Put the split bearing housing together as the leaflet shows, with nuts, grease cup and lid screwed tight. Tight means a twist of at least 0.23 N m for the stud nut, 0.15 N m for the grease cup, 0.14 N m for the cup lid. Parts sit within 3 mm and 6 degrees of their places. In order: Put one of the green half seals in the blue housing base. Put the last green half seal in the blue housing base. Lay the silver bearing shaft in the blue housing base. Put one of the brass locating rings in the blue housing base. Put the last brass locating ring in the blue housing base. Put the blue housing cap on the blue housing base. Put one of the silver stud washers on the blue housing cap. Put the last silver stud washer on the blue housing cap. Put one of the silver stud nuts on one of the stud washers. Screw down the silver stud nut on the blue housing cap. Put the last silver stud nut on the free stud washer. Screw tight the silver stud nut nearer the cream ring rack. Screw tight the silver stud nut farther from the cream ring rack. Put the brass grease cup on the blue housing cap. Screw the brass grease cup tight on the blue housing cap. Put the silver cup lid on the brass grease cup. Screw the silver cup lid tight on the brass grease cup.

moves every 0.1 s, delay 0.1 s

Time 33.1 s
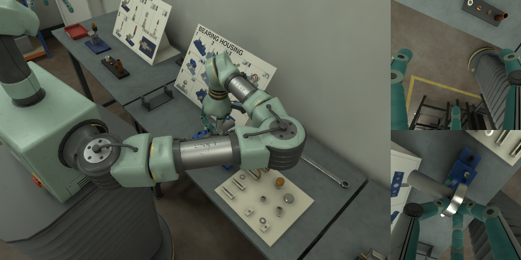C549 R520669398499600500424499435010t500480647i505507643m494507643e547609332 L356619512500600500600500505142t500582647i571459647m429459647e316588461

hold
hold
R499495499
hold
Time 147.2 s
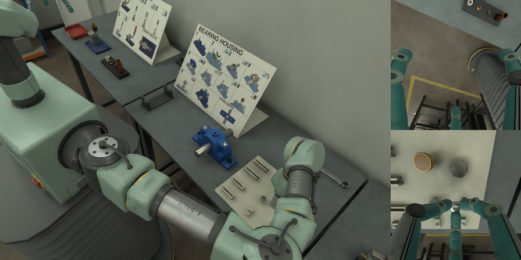C549 R568681341500600500519500402013t500485645i513507645m488507645e534619279 L356618512500600500600500505142t500582647i571459647m429459647e317588461

R484441518500480500500
R476453528500468501500m503498498
R471471535499460501500e514492524
R469485538499456500500e513492527
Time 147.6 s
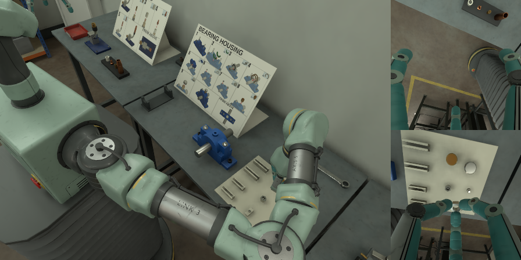C549 R562665348500600500546500411014t500485645i513507645m488507645e536617283 L356618512500600500600500505142t500582647i571459647m429459647e317588461

R468493539500455500500
R467497539500455500500
R467499539500455500500
R467501539500455501500
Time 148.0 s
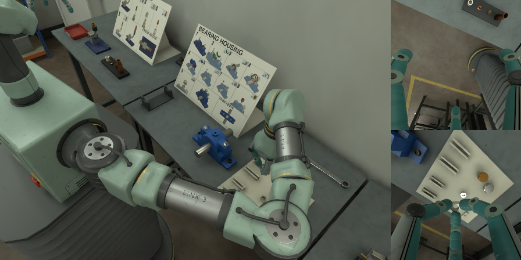C549 R552664361500600499583499444014t500485645i513507645m488507645e541615292 L356618512500600500600500505142t500582647i571459647m429459647e316588461

R467502539500454501500
R467501539500454501500
R467500539501454500500
R467499539501455500500
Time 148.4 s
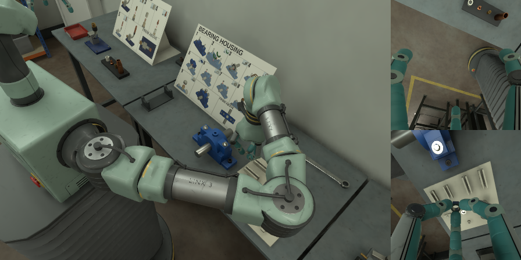C549 R541664373500600499600500492014t500485645i513507645m488507645e544614304 L356618512500600500600500505142t500582647i571459647m429459647e316588461

R468498538501455500500
R469497538500455500500
R469497539500455500500
R468497540500455501500
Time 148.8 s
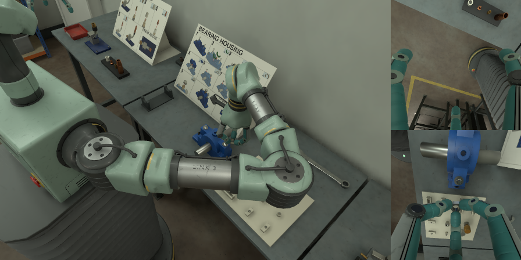C549 R532664384501600500594500535013t500485645i513507645m488507645e546613314 L356618512500600500600500505142t500582647i571459647m429459647e316588461

R467498540500455501500
R468498539501455501500
R468499537501454500500
R469500536501455500500m503498499
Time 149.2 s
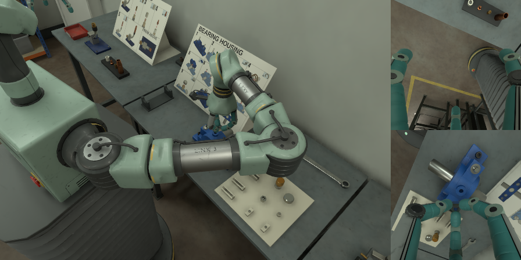C549 R521664399500600500561500580013t500485645i513507645m488507645e547610334 L356618512500600500600500505142t500582647i571459647m429459647e316588461

R472506533500460500500
R476512528500467500500
R485517518500478500500
R492517509m504498498
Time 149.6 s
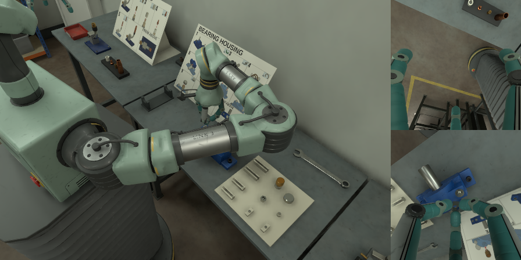C549 R513667409501600499525500597014t500485645i513507645m487507645e545609347 L355619512500600500600500505142t500582647i571459647m429459647e316588461

R498512502
hold
hold
hold
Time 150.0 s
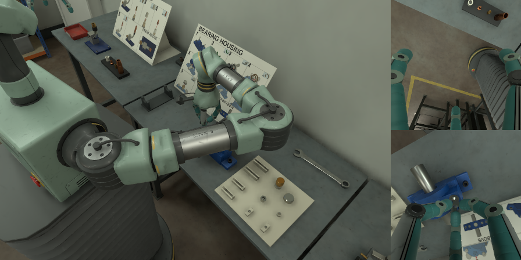C549 R512670410500600500521500598013t500485645i513507645m488507645e545611348 L356618512500600500600500505142t500582647i571459647m429459647e316588461

hold
hold
hold
R501499498
hold
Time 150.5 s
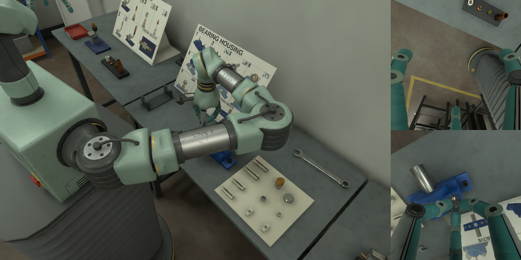C549 R512670410500600500521500598013t500485645i513507645m488507645e545611348 L356618512500600500600500505142t500582647i571459647m429459647e316588461

R501499498
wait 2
R500500498
R500503497
R500505496
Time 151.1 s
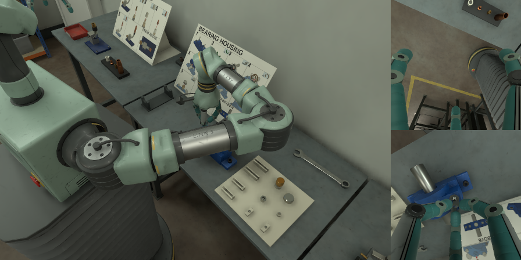C549 R512670410500600500521500598013t500485645i513507645m488507645e545611347 L356618512500600500600500505142t500582647i571459647m429459647e316588461

R501506496i496497498
R501505496
R500505496
R500506497
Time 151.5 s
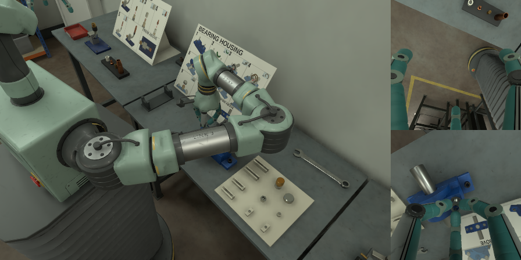C549 R513673409500600500522500598013t500485645i513507645m488507645e545612346 L356618512500600500600500505142t500582647i571459647m429459647e316588461

R500506498
R500505499
hold
R500499498
